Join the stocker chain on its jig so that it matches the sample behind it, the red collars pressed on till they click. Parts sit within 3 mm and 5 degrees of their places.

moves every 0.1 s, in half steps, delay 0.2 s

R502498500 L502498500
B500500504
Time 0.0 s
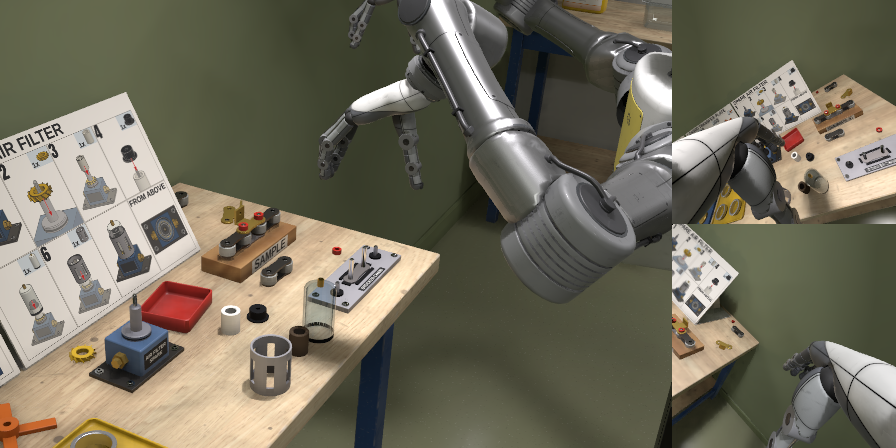C526 R528610674500600500403500525104t509490633i525612635m507613635r489613631e605597727 L518618534500600500597500475104t509510633i525388635m506387635r489387631e563598448

B501499514
B502499527
B503498540
B504498553
B505497563
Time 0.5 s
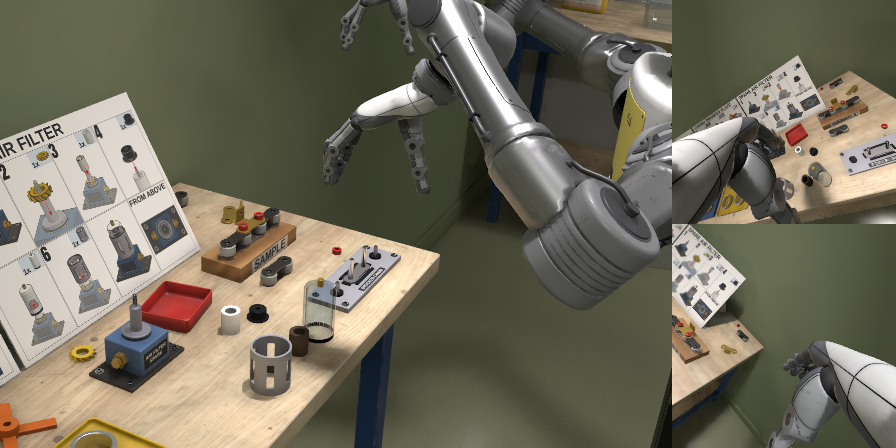C526 R523610668500600500402500519104t509490633i525612635m507613635r489613631e599597725 L520618527500600500598500481104t509510633i525388635m506387635r489387631e567598445

R504498499 B506497571
B506497576
B507497578
B507497578
B506497575
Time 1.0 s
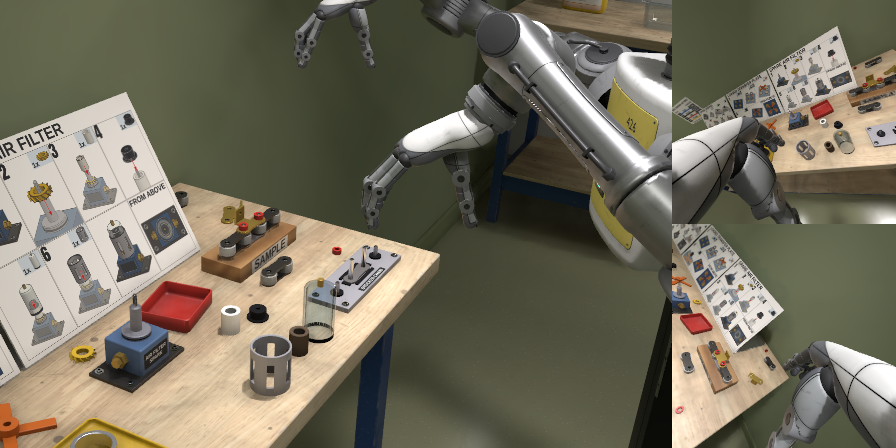C526 R501610632500600500400500492104t509490633i525612635m507613635r489613631e556597706 L536618495500600500600500508104t509510633i525388635m506387635r489387631e606598429

B505498569
B505498561
B504498550
B503498538
B502499525
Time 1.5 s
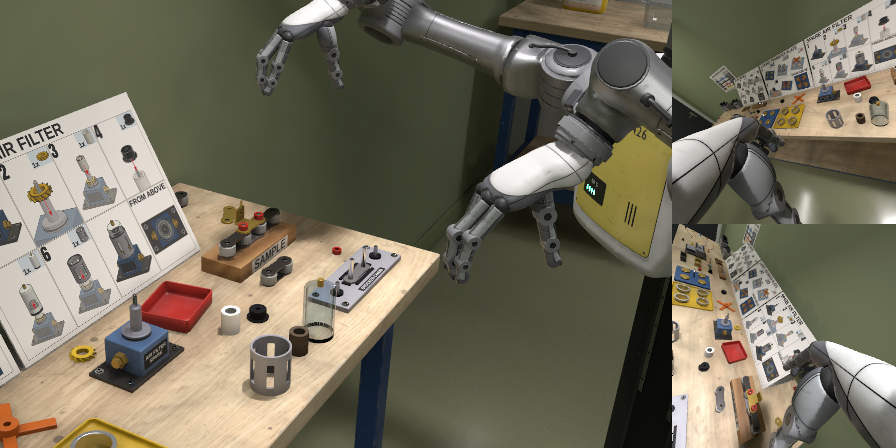C526 R490610596500600500405500469104t509490633i525612635m507613635r489613631e527597682 L556618472500600500595500531104t509510633i525388635m506387635r489387631e640598423

B501500512
hold
L503498504
hold
hold
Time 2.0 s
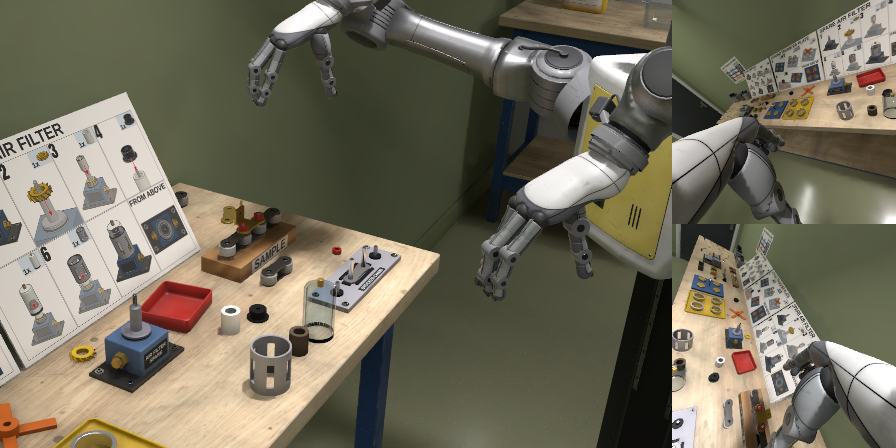C526 R489610589500600500406500465104t509490633i525612635m507613635r489613631e522597676 L561618468500600500594500535104t509510633i525388635m506387635r489387631e646598423

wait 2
Rr500491501
Rr499460495
Ri501500500r500434467
Rr500444446
Rr502473451
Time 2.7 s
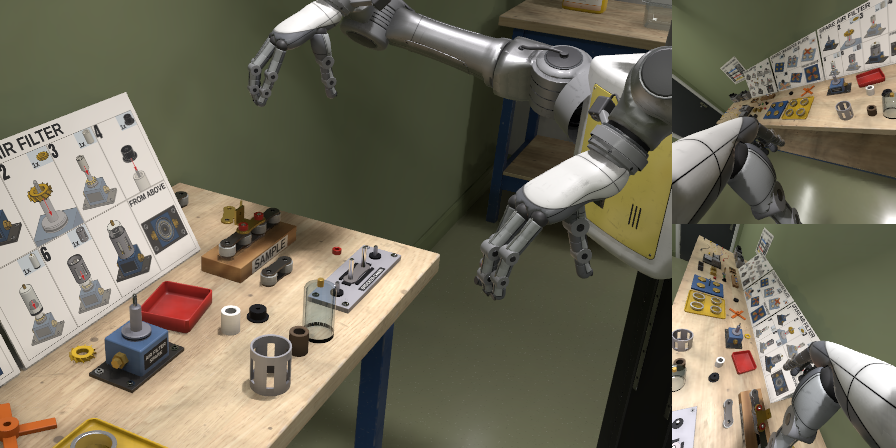C526 R489610589500600500406500465104t509490633i525612635m507613635r488599632e522597676 L561618468500600500594500535104t509510633i525388635m506387635r489387631e646598423

Rr501495474
Rr501500490
Rr500500495
R502514500500504500500t501505501i500496501m500497500
R499542496500508500500t501509501i500493501m500493500
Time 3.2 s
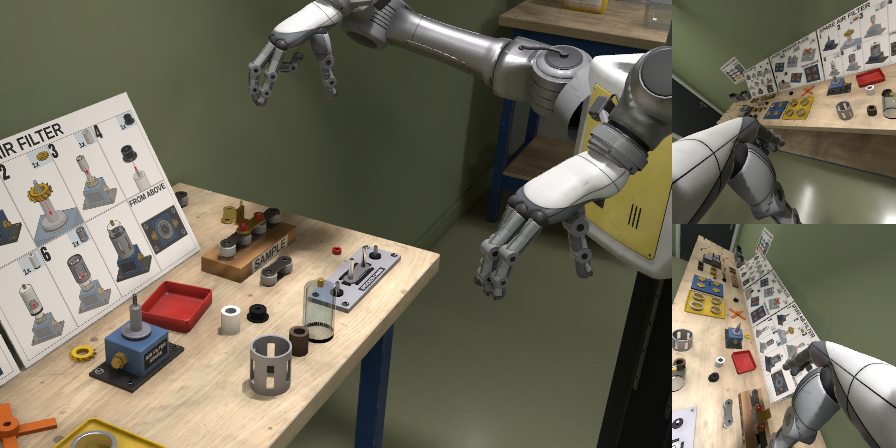C526 R489610589500600500406500465104t509490633i526612635m507613635r489543574e522597676 L561618468500600500594500535104t509510633i525388635m506387635r489387631e646598423

R496566491500518502500t502511500i500490500m500490500
R491576486501528504500t502510500i500490500m500489500
R493576483501536504500t502509500i500491499m500489500
R495578485501538504500t502510500i500491500m500489500
R497580484501538504500t502511500i500490500m500489500e483512465
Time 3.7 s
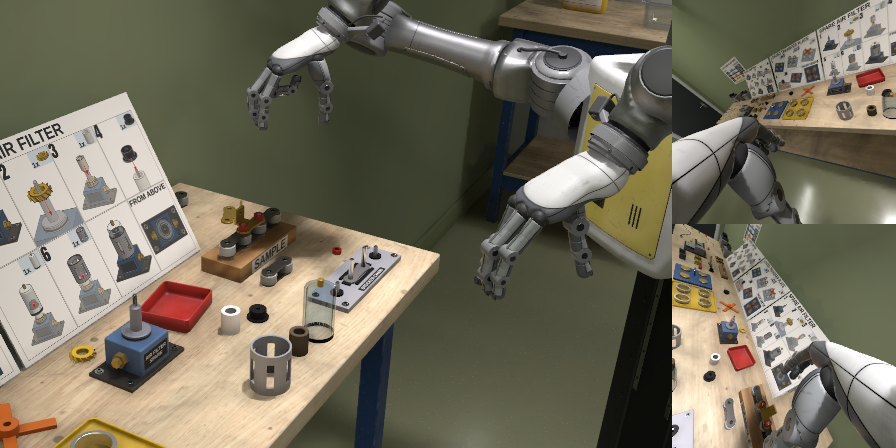C526 R487624587499600501402499480081t511503634i526600636m506601635r489543572e519602673 L561618468500600500594500535104t509510633i525388635m506387635r489387631e646598423

R497584484501538504500t502511500i500489500m500489500e485498464
R497584484501540506500t502510500i500489500m500489500e483492456
R498582482501540506500t502509500i500489500m500489500e479496447 Le498502498
R498578480501538504500t501509500i500489500m500489500e478500443
R498582480499538504500t501508500i500494500m500495500e480502439
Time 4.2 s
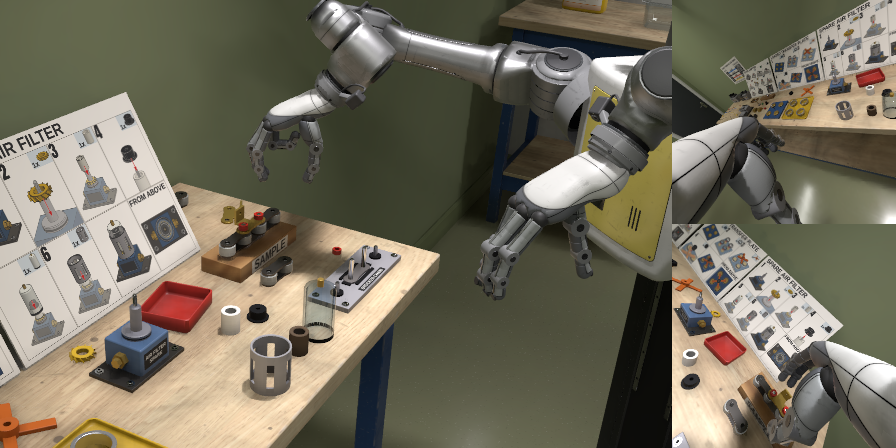C526 R486644583496600502401496512051t513517634i526585636m506585635r489543572e516603666 L561618468500600500594500535104t509510633i525388635m506387635r489387631e646599423

R497588484499536504500t500502500i500495500m500495500e482506440
R496584489499534504500t500502500e484504440 Le496506499
R496574493501524504500t500502499i500497499m500498499e489500447
R500562498500512502500t501514497i499492498m500493498r500501497e493508467 Le496508499
R500536500t500501500i500499500m500499500r500501500
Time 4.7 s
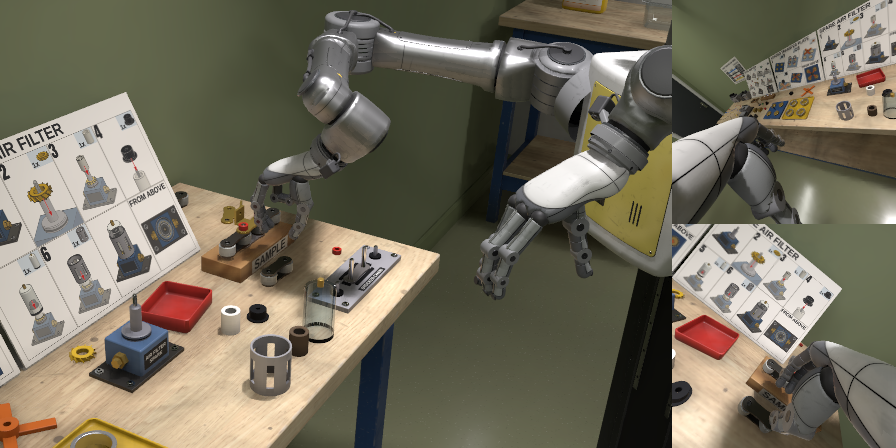C526 R484668578494600504412493546031t515526634i526573636m506573635r489543572e510604648 L561618468500600500594500535104t509510633i525388635m506387635r489387631e646598423

R500516502t500503500i500498500m500498500r501500500
R501504504t499495502i500504501m500503501r500499502
hold
hold
Rt500499500
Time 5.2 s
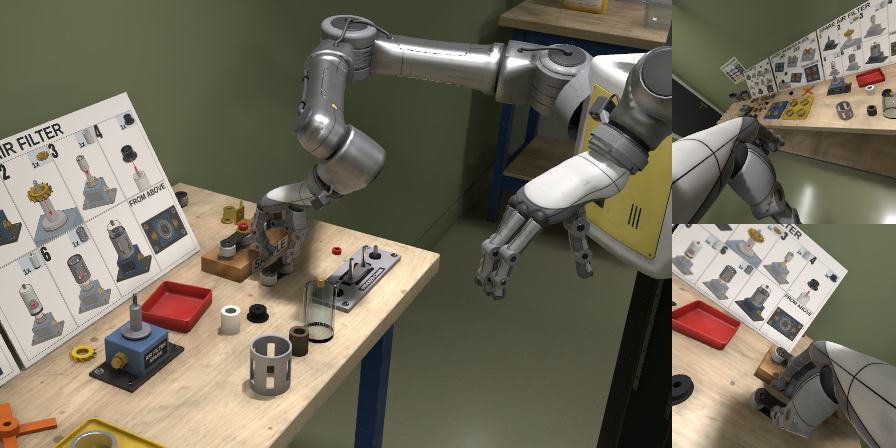C526 R483675577493600504413492549023t515531634i525570635m506571635r490543571e510605647 L561618468500600500594500535104t509510633i525388635m506387635r489387631e646598423

hold
R503496504
hold
hold
R502498502500502500500
hold
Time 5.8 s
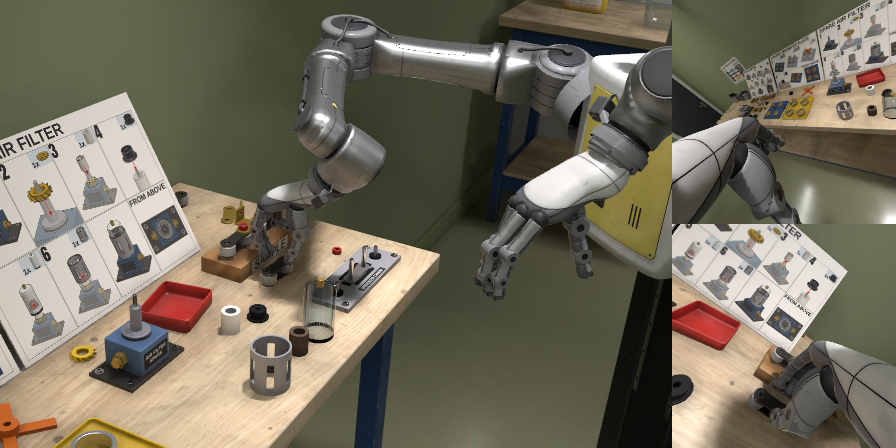C526 R484675578493600504413492549028t515529634i525572635m506572635r489543572e510605647 L561618468500600500594500535104t509510633i525388635m506387635r489387631e646598423

R500500502
R501510504
R501522506
R503528504
R502526502
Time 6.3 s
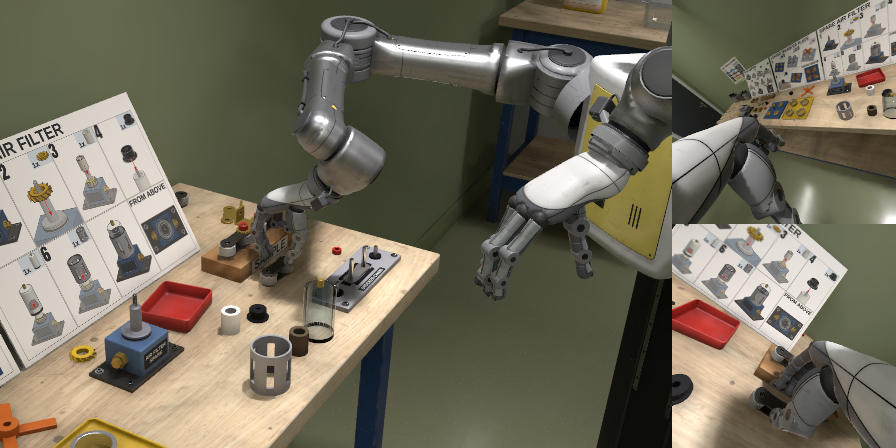C526 R484677578493600504413492549028t515529634i525572635m506572635r489543572e510606647 L561618468500600500594500535104t509510633i525388635m506387635r489387631e646598423

R502520502
R501514504
Rm501503501
R499506504
Rm501505502
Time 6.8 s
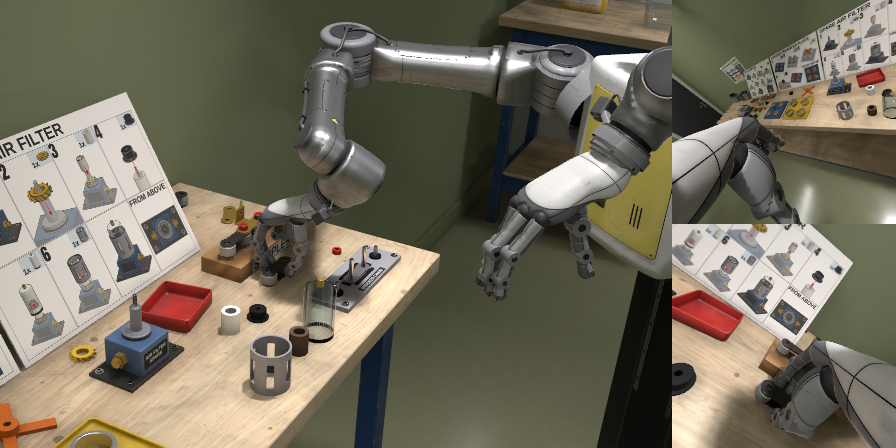C526 R484681578493600504413492549026t515529634i525572635m506570634r489543572e510608646 L561618468500600500594500535104t509510633i525388635m506387635r489387631e646598423

Rt501504500i500497500m500499501
Rt501505500i500495500m500497501
Rm500495500
Rt501504500i500495500m500495500
Rt501504500i500495500m500495500
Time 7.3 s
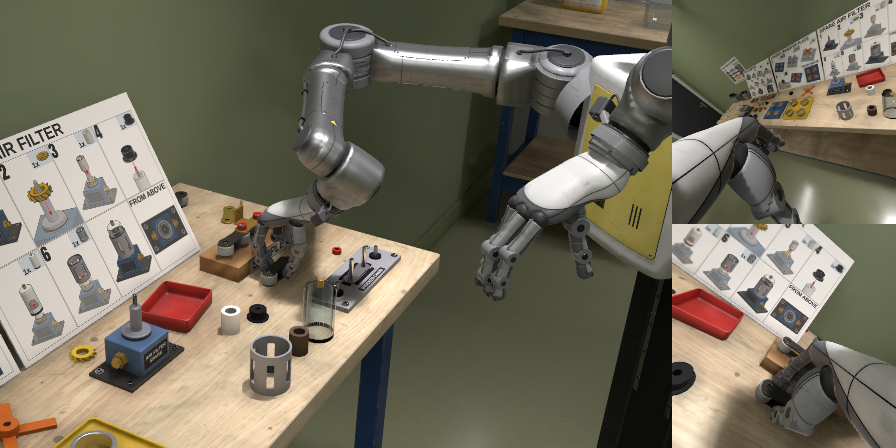C526 R484682578493600504413492549019t516533634i525568635m507567635r489543572e510609646 L561618468500600500594500535104t509510633i525388635m506387635r489387631e646598423

Ri500495500m500495500
Rt500499500i500495500m500499500
Rt500504499i500498499m500498499r500501499
Rt501513496i499495498m499495497r500501497
Rt502522493i499493497m499491496r500500497
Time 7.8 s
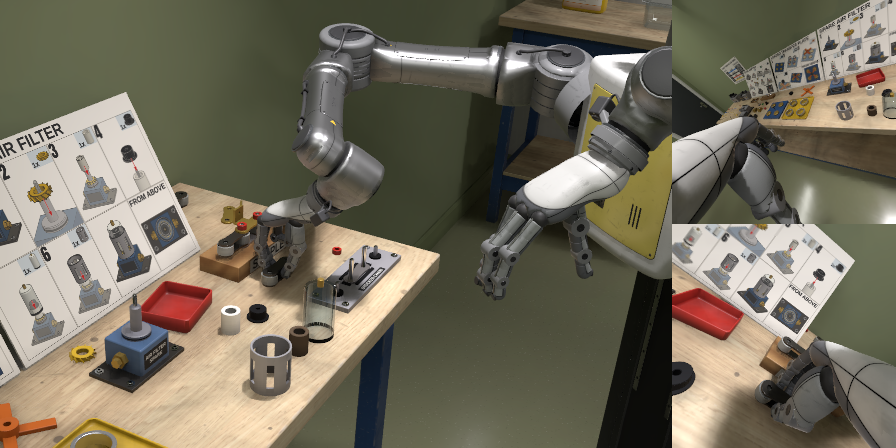C526 R484682578493600504413492549013t516534634i525563636m507563636r489543572e510609646 L561618468500600500594500535104t509510633i525388635m506387635r489387631e646598423

Rt502521492i498491496m499491495r500500497
Rt501518493i498490496m500491496r500500497
R500494502t501517494i498489496r500500497
R500490502t501516494r500500497
R500484502t501516494r500501497
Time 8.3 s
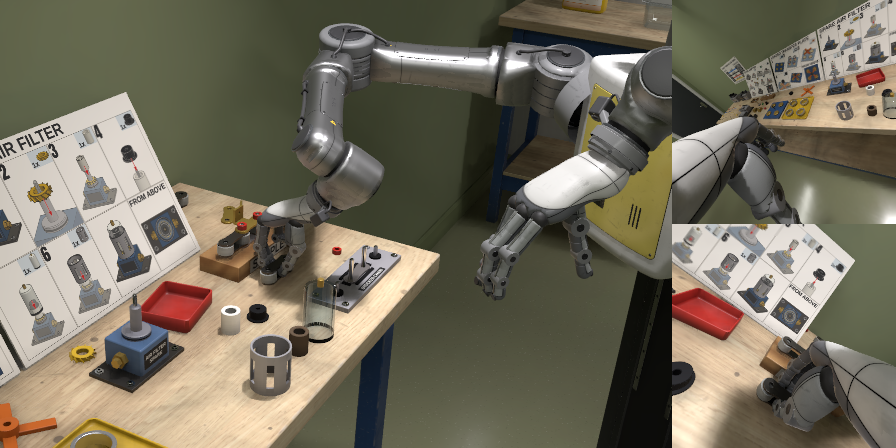C526 R484682578493600504413492549006t517540633i525563635m507561634r489544567e510609646 L561618468500600500594500535104t509510633i525388635m506387635r489387631e646598423

R500480502t501516494r500501497
R501476504t500516494r500501497
R501474504t500516494r500501497
R501480504t500516494
Rt500516494r500501499
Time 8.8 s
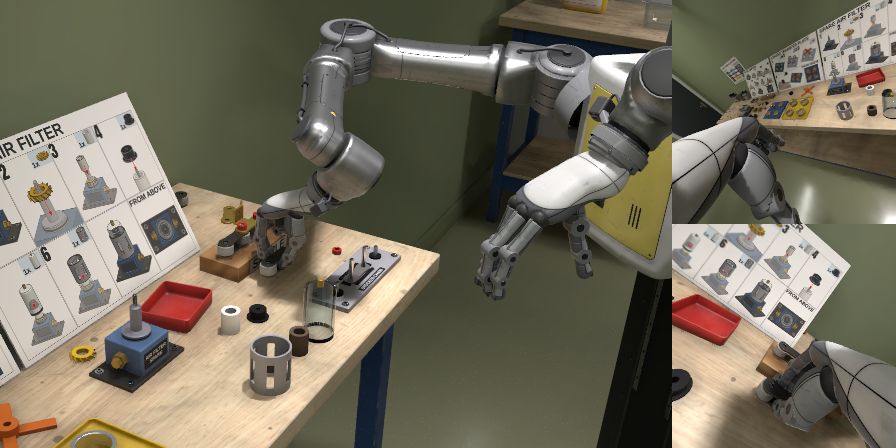C526 R483678578493600504413492549006t517540633i525563635m508561634r489545562e510607647 L561618468500600500594500535104t509510633i525388635m506387635r489387631e646598423

R502496502t500516494r500501499
Rt500516494
Rt500516494
R505482503t500516494
R511456502500498502500t500516494
R529438494501496504500t500516494e502452491
R556438485501494504500t500516494e503430475
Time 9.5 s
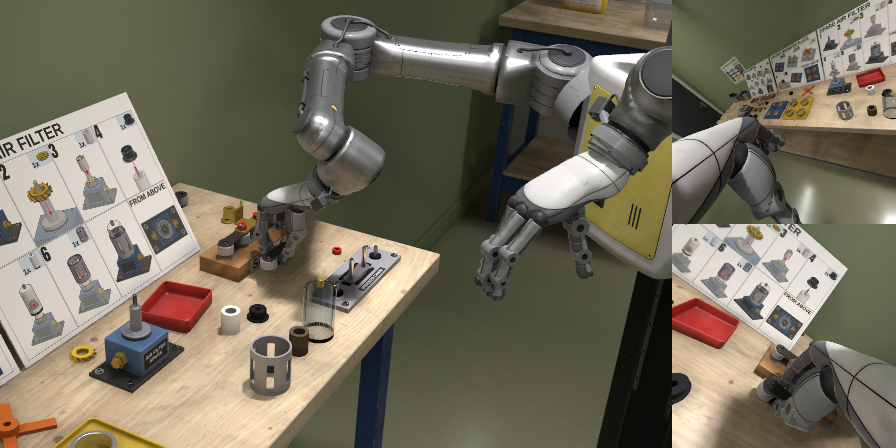C526 R484674578493600504413492549006t517540633i525563635m508561634r489546560e510603648 L561618468500600500594500535104t509510633i525388635m506387635r489387631e646598423

R582450473501494504500t499516494e504416450
R601466465501494506500t499516494e507416423
R603486465501494504500t499516494e509430413
R586504472502496502500t499516494e511444414
R558520484502498502500t499516494e511460424
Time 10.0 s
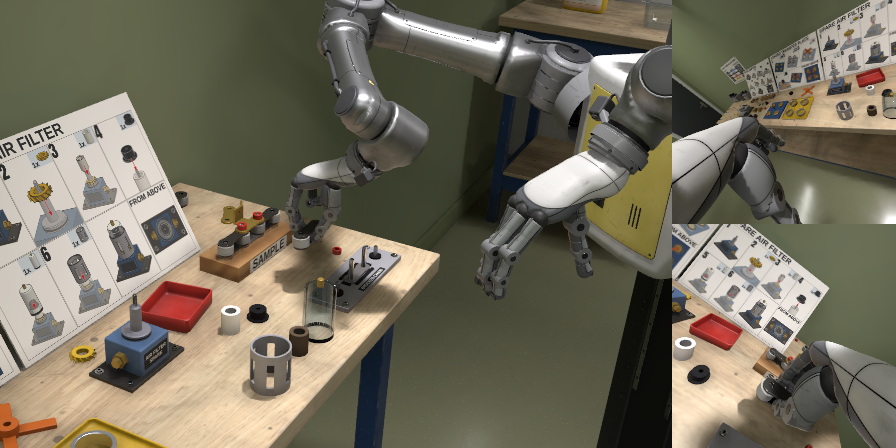C526 R499662573488599504411488545006t517540633i525563635m508561634r489546560e511587639 L561618468500600500594500535104t509510633i525388635m506387635r489387631e646598423

R532532496t499516495e506486448
R515530501t499516495e499506476
R505516503500500498500t499516494e498512490
Rt499516494e498504500
Rt499516494
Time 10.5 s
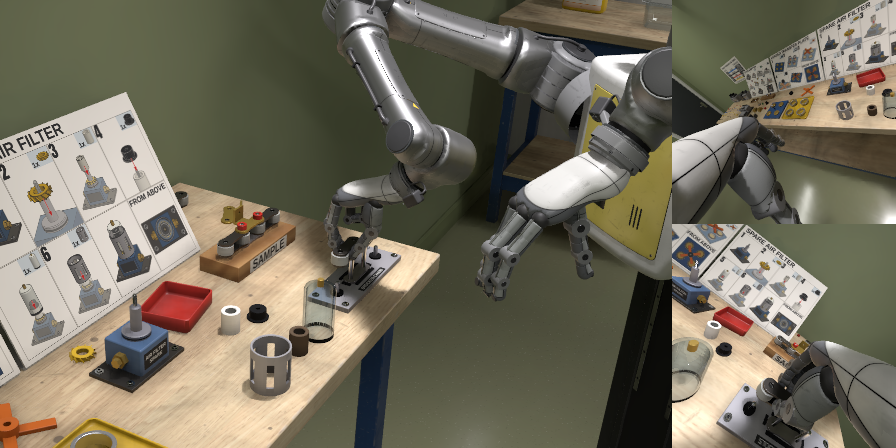C526 R512668568486599505411486543006t517540633i525563635m508561634r489546560e512580623 L561618468500600500594500535104t509510633i525388635m506387635r489387631e646598423

Rt499515494
R500498502t498515494
R498502502502500498500t498515494
R499506504t498516495
R501506504t498516495
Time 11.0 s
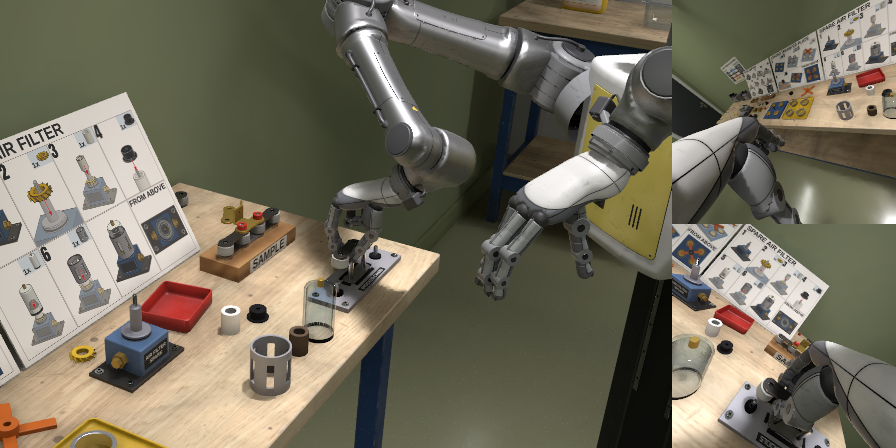C526 R512668568487599504411486543006t517540633i525563635m508561634r489546560e512580623 L561618468500600500594500535104t509510633i525388635m506387635r489387631e646598423

R501504504t498516495
R502504502t498516494
Rt498516494
R501502504t498516494
R499500506t498515494
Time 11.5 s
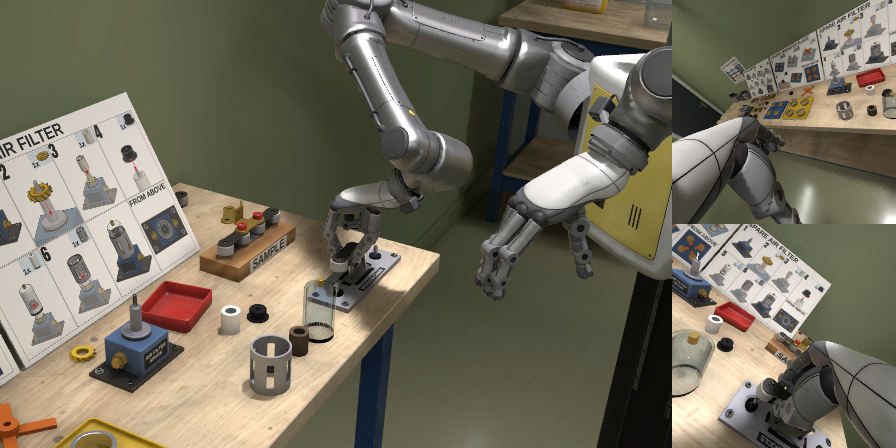C526 R512670568488599505411487543006t517540633i525563635m508561634r489546560e512581622 L561618468500600500594500535104t509510633i525388635m506387635r489387631e646598423

R497500505t498515494
R498500500t498516494
R500500498t498516495
R502502500t498516495
R503502504t497516494m499493497
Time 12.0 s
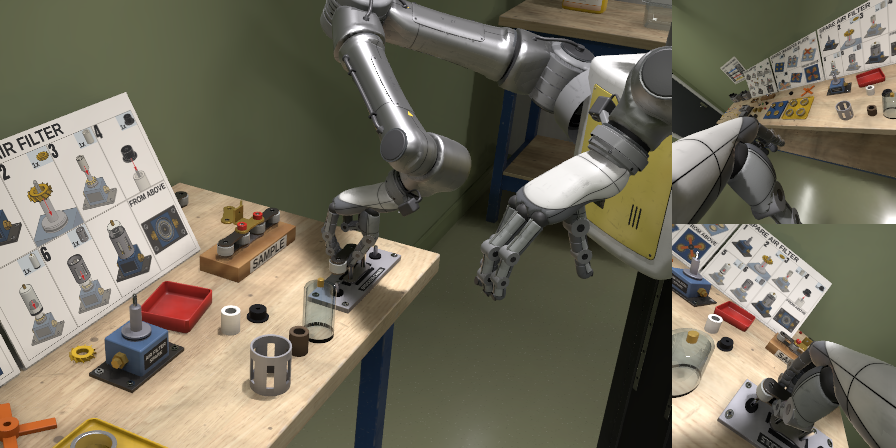C526 R511670568488599505411487543006t517540633i525563635m508561634r489546560e512581623 L561618468500600500594500535104t509510633i525388635m506387635r489387631e646598423

R503502505t497516494
Rt497516494
Rt497515495
Rt497515495
Rt497515495
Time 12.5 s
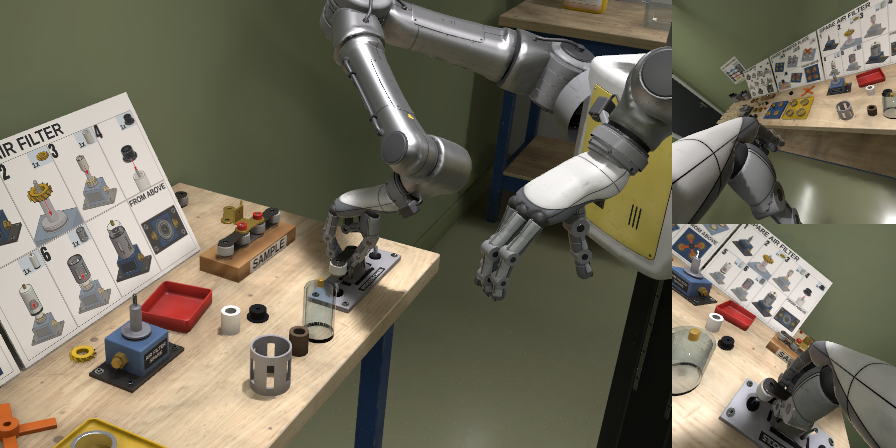C526 R512671568488599505411487543006t517540633i525563635m507561634r489546560e512582623 L561618468500600500594500535104t509510633i525388635m506387635r489387631e646598423

R502502502500498500500t497515494
R503506504t497516494
R503508504t497515494
R503510504t497515495
R503512504t497515495
R501512504t496515495
R501512504t496515495
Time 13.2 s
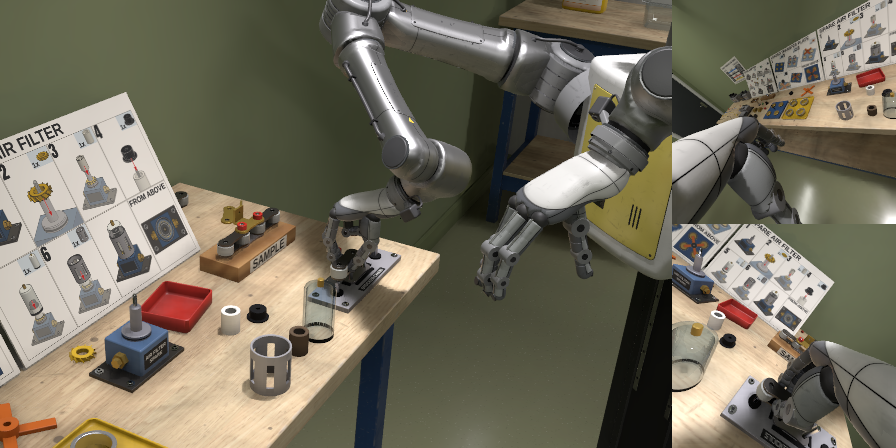C526 R512673568488599505410487542006t517540633i525563635m507561634r489546560e512583622 L561618468500600500594500535104t509510633i525388635m506387635r489387631e646598423

R503514504t496515494i499490496
R503514504t496515494
R503514504t496515495
R502512502t496515495
R500510502t496515495
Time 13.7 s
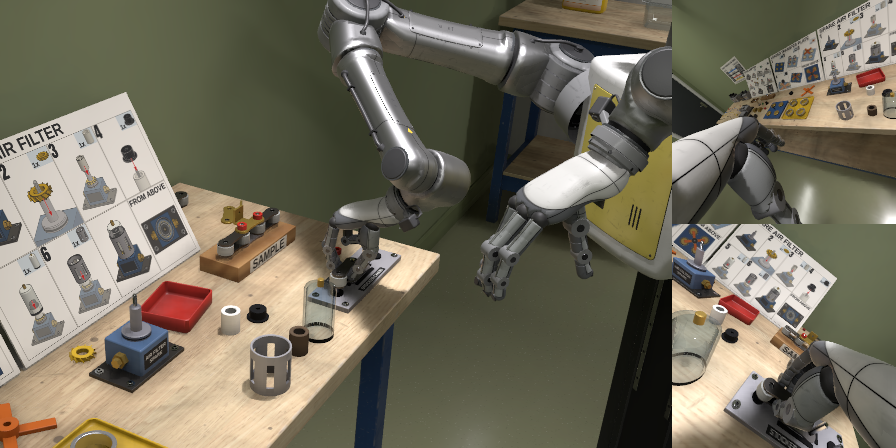C526 R512677569488599505410487542006t517540633i525562635m507561635r489546560e511587621 L561618468500600500594500535104t509510633i525388635m506387635r489387631e646598423

R500506502t498508498i499495499m499496499
Rt500500499i500499500m500499500
Rt500499500i500501500m500501500
hold
Rt500499500m500502500
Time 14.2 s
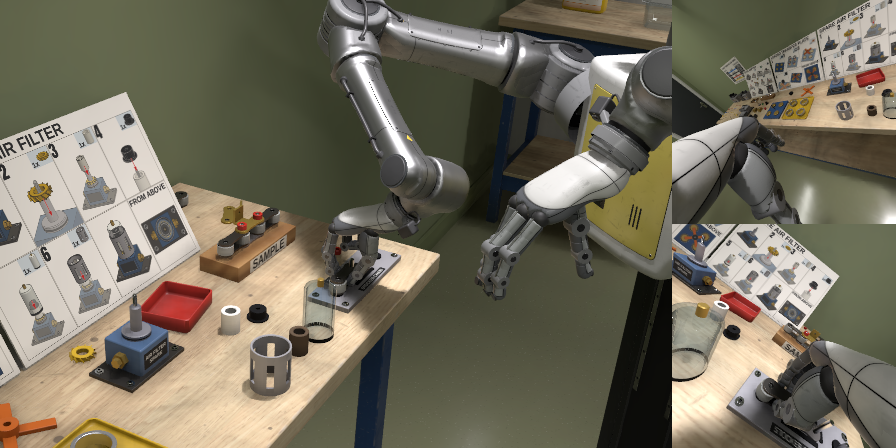C526 R512679568488599505410487542007t517539633i525563635m507561635r489546560e511588620 L561618468500600500594500535104t509510633i525388635m506387635r489387631e646598423

Ri500501500m500502500
Rt499495500i500505500m500506500r500500501
Rt498489501i500511500m500513500r500498505
Rt498486501i500511500r500497507
Rt499492501i500506501m499507501r500497507
Rt500498500i500501500r500499506
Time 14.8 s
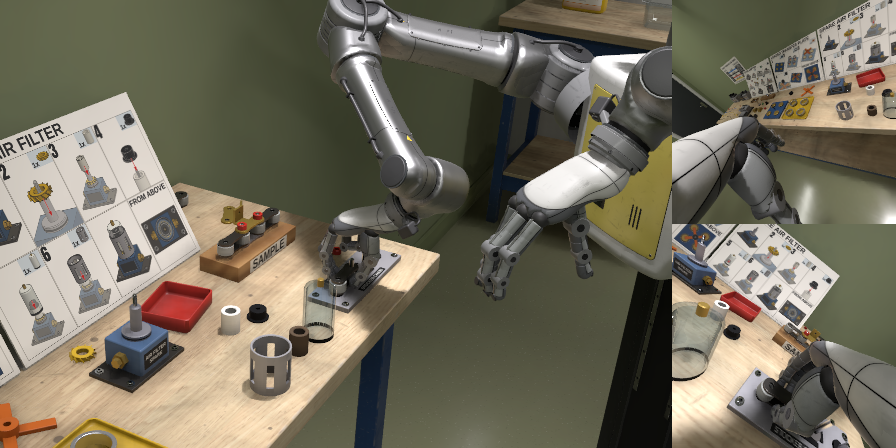C526 R512680568488599505410487542025t515531634i526572635m507571635r489545563e511588620 L561618468500600500594500535104t509510633i525388635m506387635r489387631e646598423

Ri500499500
hold
Rr500500501
hold
Rr500500501
hold
R500484502
R498458502
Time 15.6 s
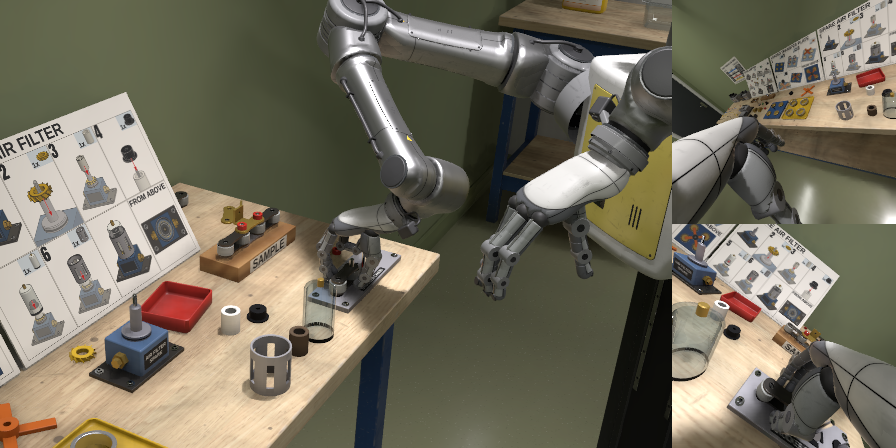C526 R512679568488599505410487542033t515526634i525575635m507575635r489543571e511588620 L561618468500600500594500535104t509510633i525388635m506387635r489387631e646598423

R495432507
R489416515
R473418528
R450430545500498498500
R430448559
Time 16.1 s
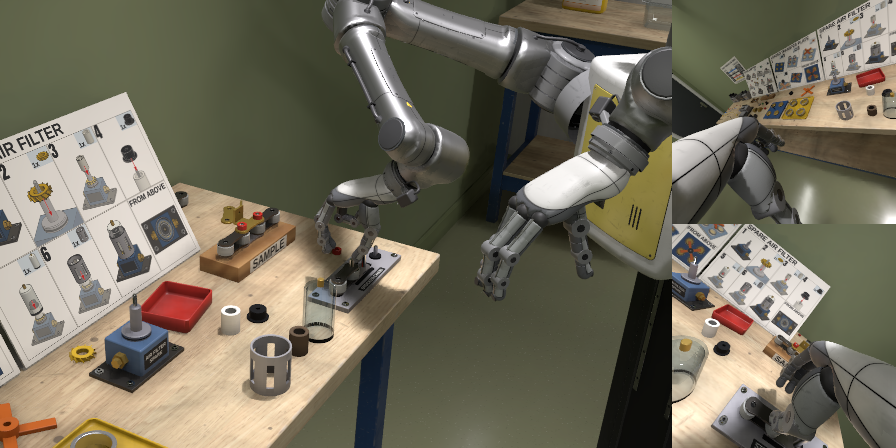C526 R509663571488599505410487542033t515526634i526575635m506575635r489543571e513576629 L561618468500600500594500535104t509510633i525388635m506387635r489387631e646598423

R420464567
R419478572
R421488573498498500500e522498587
R421496573e522504579
R421500573500498500500e520510569
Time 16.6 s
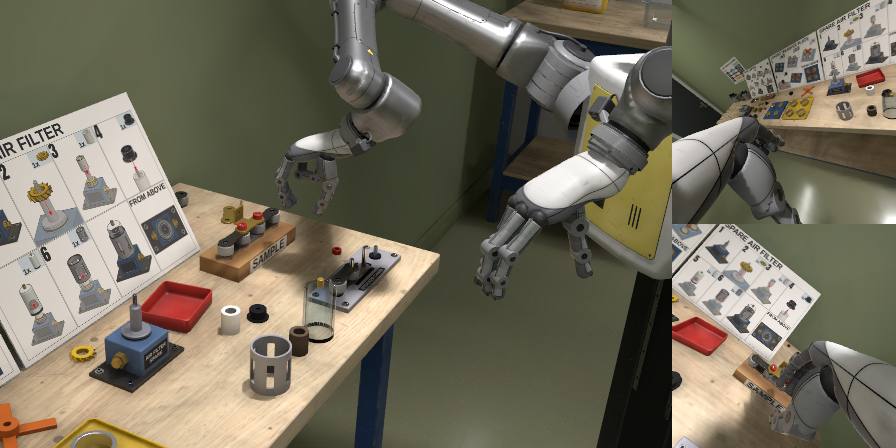C526 R489655588489599504409488541033t515526634i526575635m506575635r489543571e519572654 L561618468500600500594500535104t509510633i525388635m506387635r489387631e646598423

R419502572500498498500e519514562
R417502572
R415500574
R417500576
R419498573498498500500
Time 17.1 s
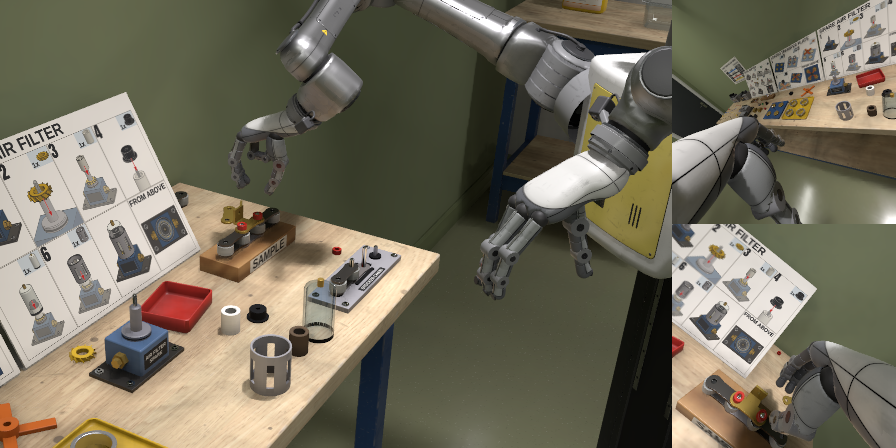C526 R468655607491600504409490539033t515526634i526575635m506575635r489543571e525575671 L561618468500600500594500535104t509510633i525388635m506387635r489387631e646598423

R419498573
R420504571
R418512570498500500500
R420522567498498500500e492522500
R422532567
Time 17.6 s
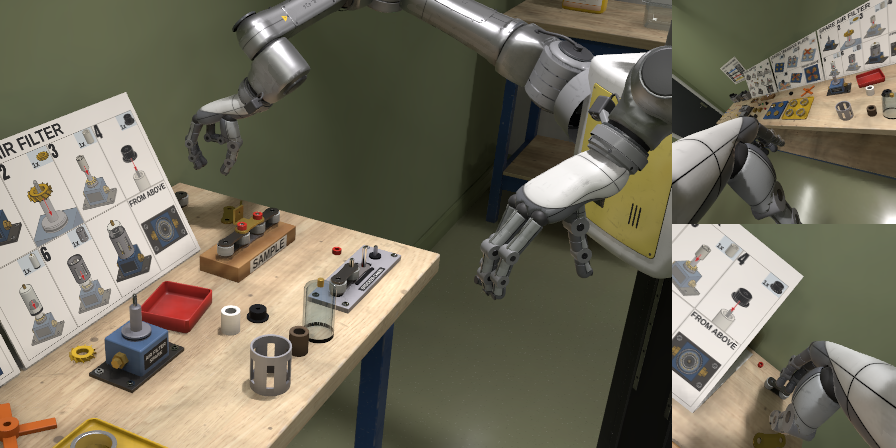C526 R449656624492600503408491538033t515526634i526575635m506575635r489543571e528578678 L561618468500600500594500535104t509510633i525388635m506387635r489387631e646598423

R432546559500498502500
R449564543
R468568523
R485560507
R496542499
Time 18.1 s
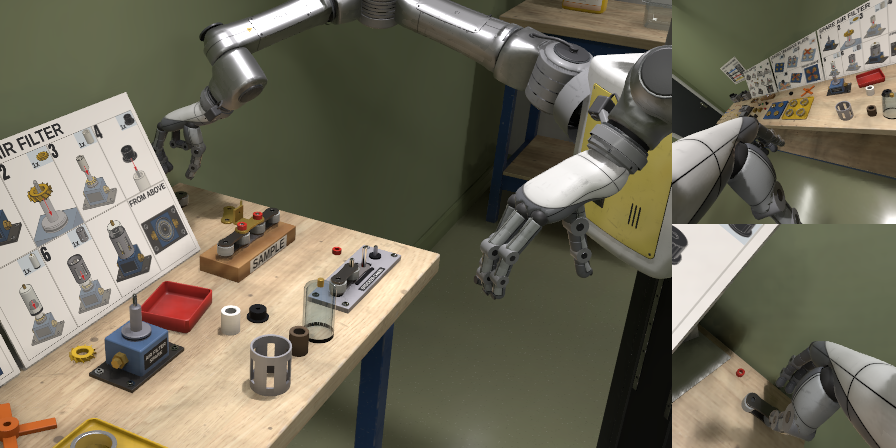C526 R431668639493600503408492537033t515526634i526575635m506575635r489543571e525586678 L561618468500600500594500535104t509510633i525388635m506387635r489387631e646598423

hold
R504504497
hold
hold
hold
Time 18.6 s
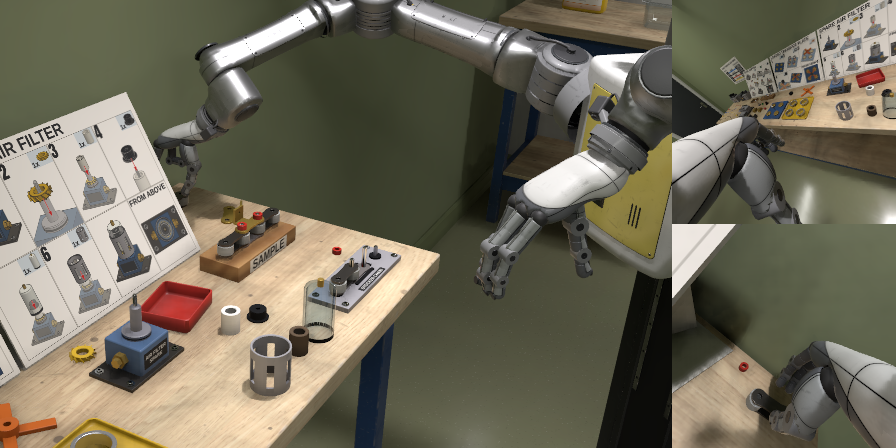C526 R430675640492600503408492537033t515526634i526575635m506575635r489543571e523590676 L561618468500600500594500535104t509510633i525388635m506387635r489387631e646598423

hold
R502498498
hold
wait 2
R504508499500500498500
R504520499
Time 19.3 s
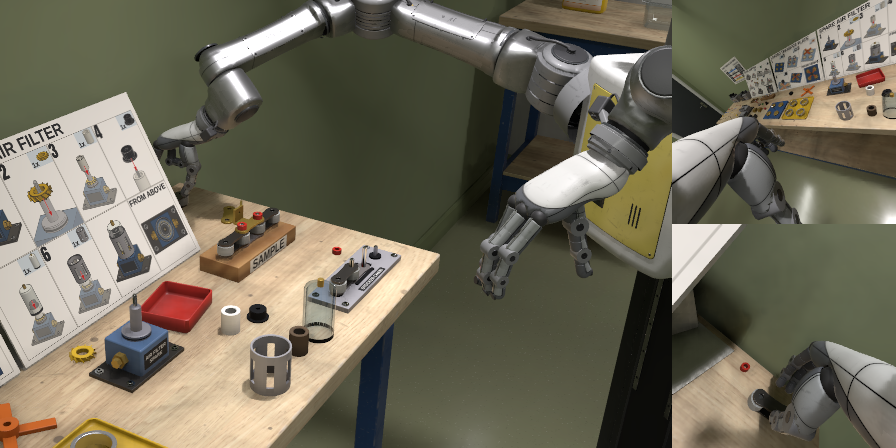C526 R430675639492600503408492537033t515526634i526575635m506575635r489543571e523591675 L561618468500600500594500535104t509510633i525388635m506387635r489387631e646598423

R504528501
R503526504
R504520501
R504510499
hold
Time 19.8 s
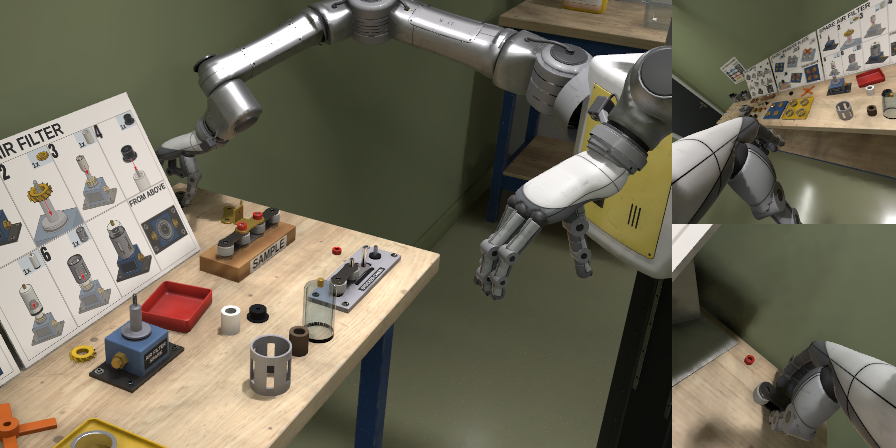C526 R430681639493600503408493537033t515526634i526575635m506575635r489543571e522593674 L561618468500600500594500535104t509510633i525388635m506387635r489387631e646598423

hold
Ri500499500m500498500
Rt501503500i500496500m500495500
Ri500496500m500495500
Rt500503501i500496500m500495500
Rt500503501i500496500m500495500
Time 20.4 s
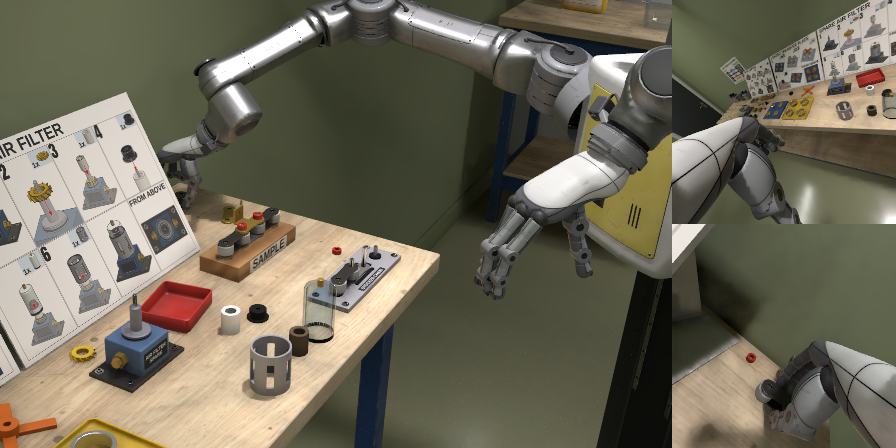C526 R430682639493600503408492537027t515528634i526572635m506571635r489543571e521594674 L561618468500600500594500535104t509510633i525388635m506387635r489387631e646598423

Rt500503500i500496500m500495500
Rt501505500i500496500m500495500
Rt501505500i500495500m500495500
Rt501504500i500495500m500494500
Rt501505500i500495500m500497500
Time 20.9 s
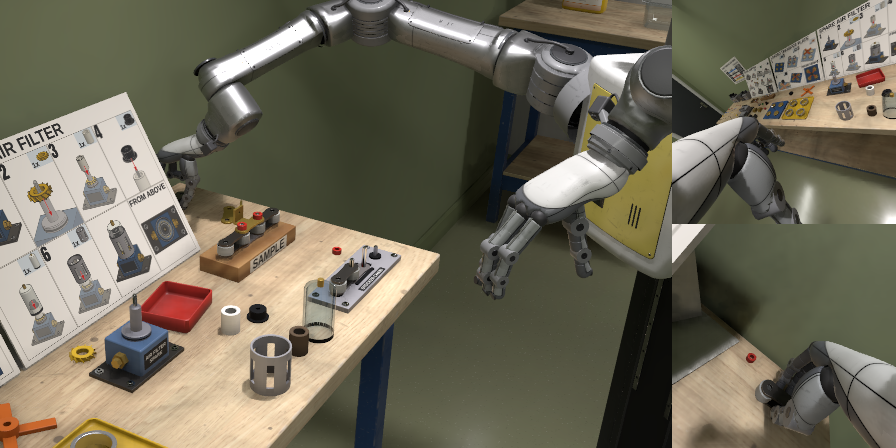C526 R430682639493600503408492537015t516534634i526566635m506564636r489543571e521594674 L561618468500600500594500535104t509510633i525388635m506387635r489387631e646598423

Rt500505498i500498499m500498498
Rt501513496i499496498m500495497r500501498
Rt502520493i498492497m500491495r500500497
R502498500t502520493i498490496m499490495r500500497
Rt501518494i498489496r500500497
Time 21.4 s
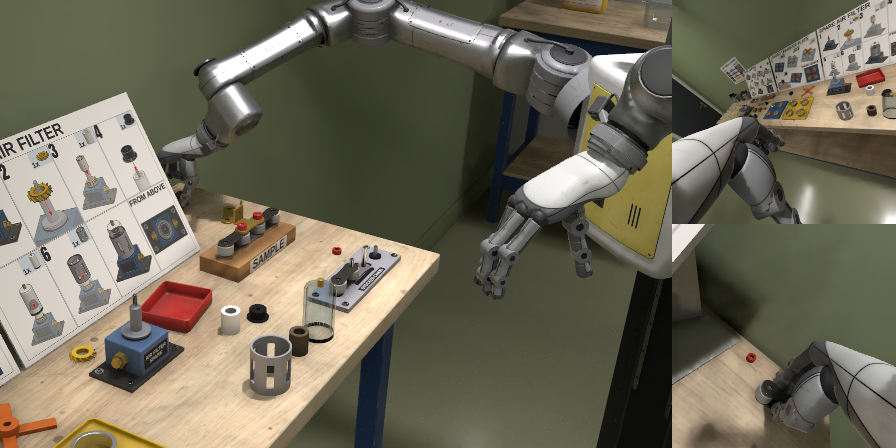C526 R430682639493600503408492537008t517538633i525564635m507561635r489544570e521594674 L561618468500600500594500535104t509510633i525388635m506387635r489387631e646598423

Rt501517494m499491496r500500497
Rt501517494r500500497
R504494501t501517494r500501497
R504490499t501517494r500501497
R502482500t500517494r500501497
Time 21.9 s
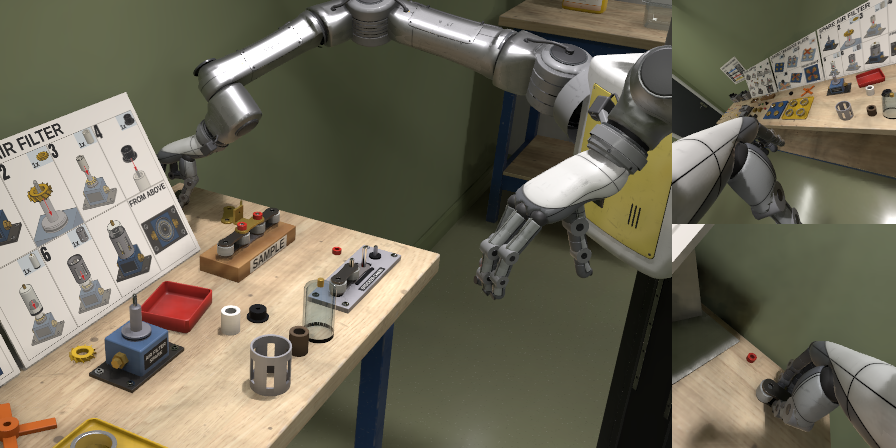C526 R430682639493600503408492537007t517539633i525563635m507560634r489544565e521594674 L561618468500600500594500535104t509510633i525388635m506387635r489387631e646598423

R502476502t500517494r500501497
R502472502t500517494
R500474502t500517494r500501498
R500482500t500517494r500501499
Rt500517494
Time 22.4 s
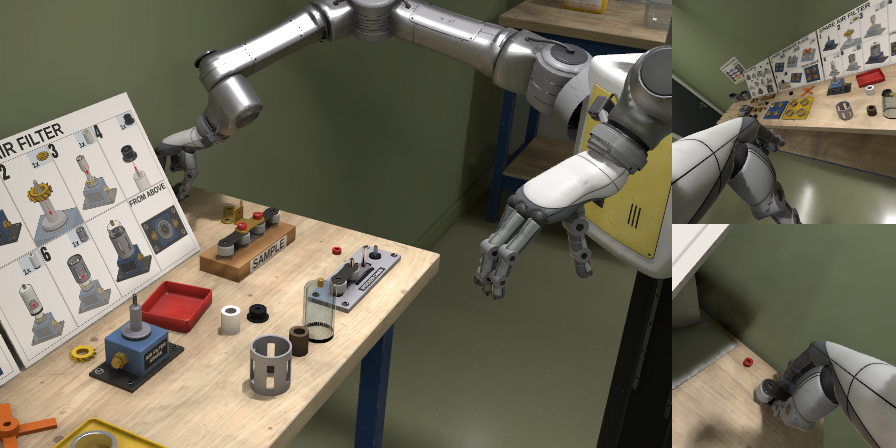C526 R430677639493600503408492537007t517539633i525563635m507560634r489546561e522591675 L561618468500600500594500535104t509510633i525388635m506387635r489387631e646598423

Rt500517494
R502498502t500517494
Rt500517494
Rt499517494
R504496501t499517494
Rt499517494
R502496502t499517494
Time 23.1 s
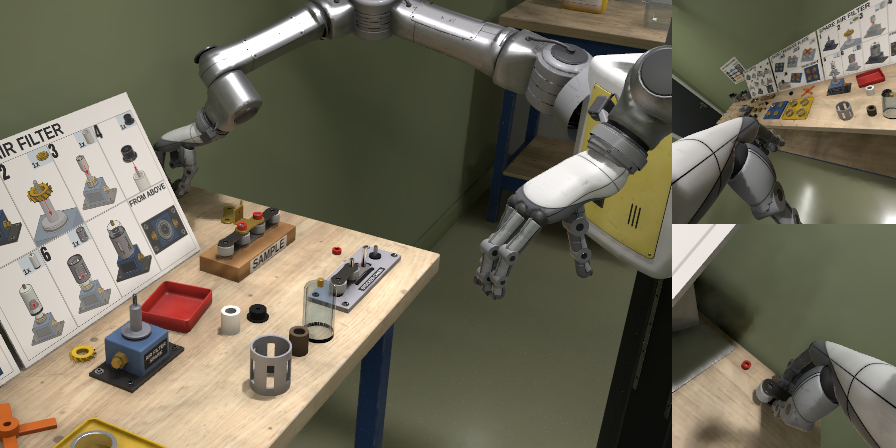C526 R430676639493600503408492537007t517539633i525563635m507560634r489546560e522591675 L561618468500600500594500535104t509510633i525388635m506387635r489387631e646598423

Rt499517494m500492497
R502498502t499517494
Rt499516494
R508482498t499516494m499492496
R513454493t499516494
R531434482498502502500t498516494
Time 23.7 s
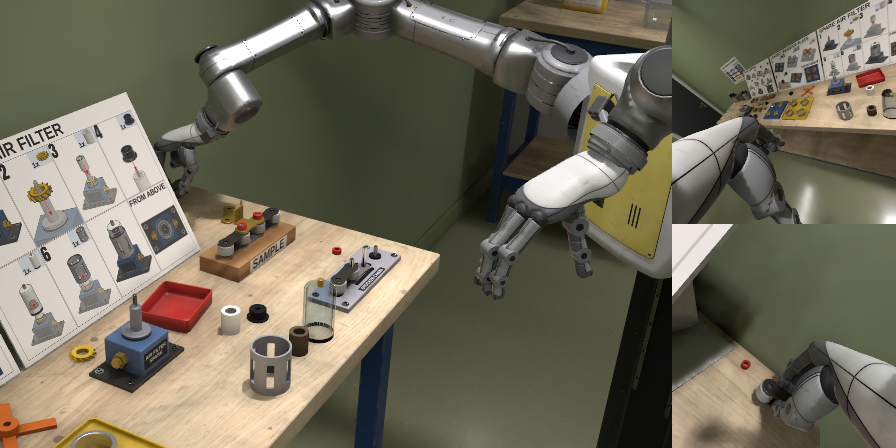C526 R430676639493600503408493537006t517539633i525563635m507560635r489546560e523591676 L561618468500600500594500535104t509510633i525388635m506387635r489387631e646598423

R557432468t498516494
R579442458t498516494e521458512
R592460453500502502500t498516494
R600478449t498516494
R604490448500500500500t498516494
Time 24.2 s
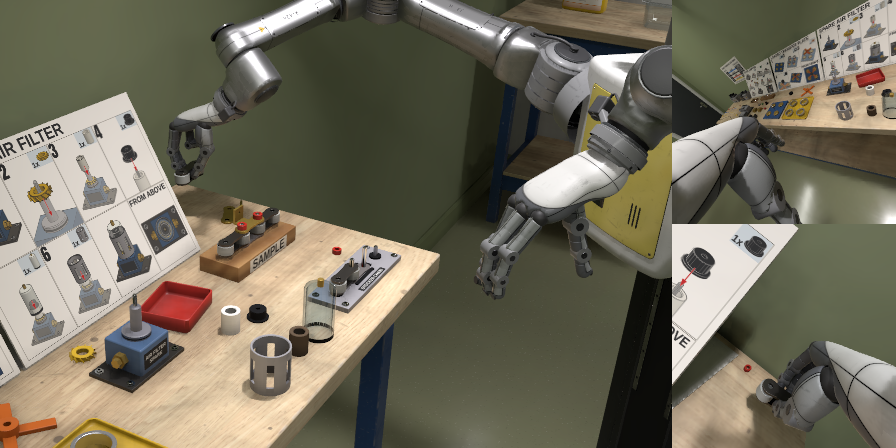C526 R443662632491600502408491538006t517539633i525563635m507560635r489546560e529581681 L561618468500600500594500535104t509510633i525388635m506387635r489387631e646598423

R606496450500500500500t498516494
R610500449498502500500t498516494
R610500449498502500500t498516494
R610498447500502500500t498516494e486484470
R610496447500502500500t498516495
